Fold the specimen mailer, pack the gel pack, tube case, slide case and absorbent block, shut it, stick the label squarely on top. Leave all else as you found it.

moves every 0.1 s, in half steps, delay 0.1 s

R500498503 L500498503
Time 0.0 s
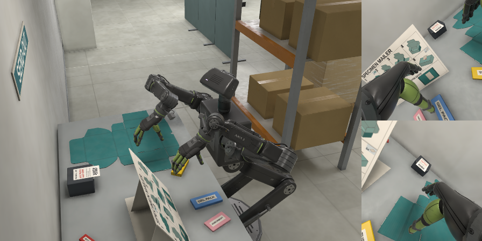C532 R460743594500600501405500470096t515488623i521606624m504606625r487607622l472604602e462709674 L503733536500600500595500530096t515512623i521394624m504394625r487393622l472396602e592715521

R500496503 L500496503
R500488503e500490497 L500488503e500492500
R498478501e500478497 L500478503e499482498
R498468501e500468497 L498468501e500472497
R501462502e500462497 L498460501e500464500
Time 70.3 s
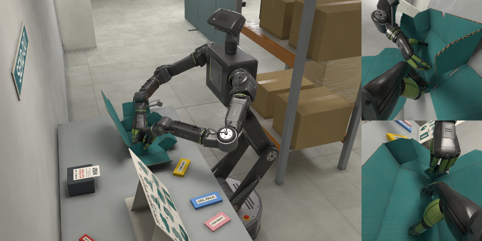C532 R445776646499600495497495400096t514486622i521606624m503607625r487606621l472604602e468729744 L448767614454588486538505408000t516464624i521451625m504449624r486449622l468451609e545724567

Lt501485495
Rm500488503 Lr500503499l500501500
Rt503506502 Lt502487496
Ll499502500
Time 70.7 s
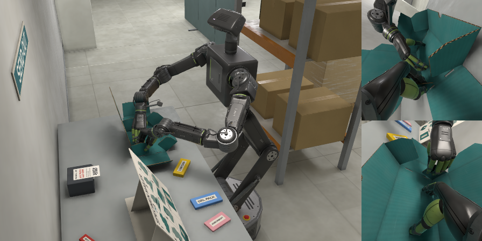C532 R445776647499600496497496400096t514487622i521606624m503607625r487606621l472604602e468729744 L450770614457589486538504408000t515464624i521451625m504449624r487449622l471448609e545724567

Rt503506502
Rm500488502 Lt503487496r501504498l499503499
Rt504506501m501488502
hold
hold
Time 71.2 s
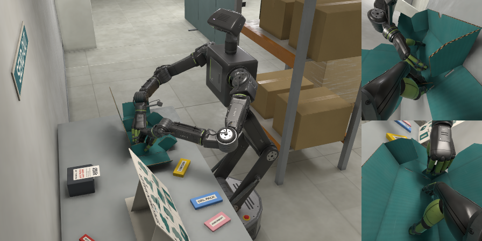C532 R445776647499600495497495400096t515486622i521606624m504607625r487606621l472604602e468729744 L450770614457589486538504407000t515464624i521451625m504449624r487449622l470448610e545724567

Lt504486496r501503499l498502500
hold
Rm500487502
hold
Rm500486502
Ll497503499
hold
hold
Rm499486502
Rt503505501
hold
Rm499485502 Lt505487495l496503499
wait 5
Rm500485501
hold
Lt505487496l495503499
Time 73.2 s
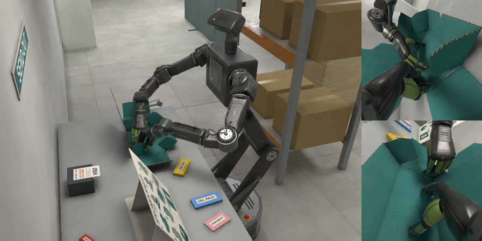C532 R445776647499600495497495400096t515486622i521606624m504605625r487606621l472604602e468729744 L449770614457589486538504408000t516464624i521451625m504449624r487449622l469447610e545724567

R502526509m500486502
Rm500487502
hold
hold
Rm500488503
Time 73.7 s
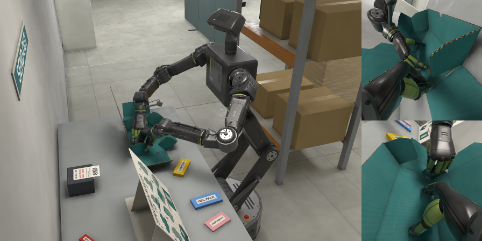C532 R445776647499600495497495400096t515487622i521606624m504605625r487606621l472604602e468729744 L450770614457589487538504408000t516464624i521451625m504449624r487449622l468447610e545724567

hold
L500522494e502500499
Rm500489502 L507534496
L507534496
hold
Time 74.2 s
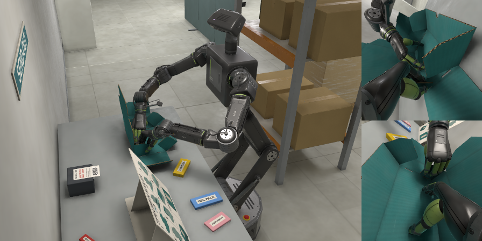C532 R445776647499600495497495400096t515487622i521606624m504605626r487606621l472604602e468729744 L451773615457589486538504408000t517464624i522451625m504449624r487448622l468447610e545724567

Lm501502499l498504499
Rt503505501m500490502
hold
Lt503488496l499504499
Rm500491502
hold
hold
hold
Rm500492502
Ll500504499
hold
Rm499492502
hold
Lt502488496l501504499
Rm499493501
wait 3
Ll502505499
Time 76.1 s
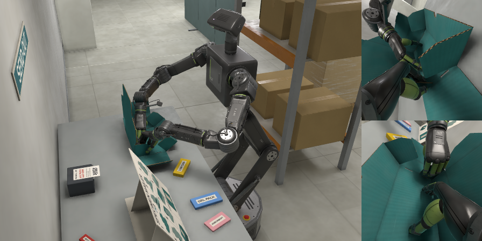C532 R444776647499600496497496400096t516487622i521606624m504606625r487606621l472604602e468729744 L451773615457589486538504408000t517464624i522451625m505449624r487449622l468448610e546725567

hold
Rm499493502
hold
Rm499494502
hold
Lt502488497l503504498
hold
hold
Rm500494502
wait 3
Ll504505499
hold
Rm499495502
hold
hold
R504486507505496496500t501510504i500492501m499492501r500495500l500497502
R507446508505492496500t500514503i500486501m500489500r500489500l500492504
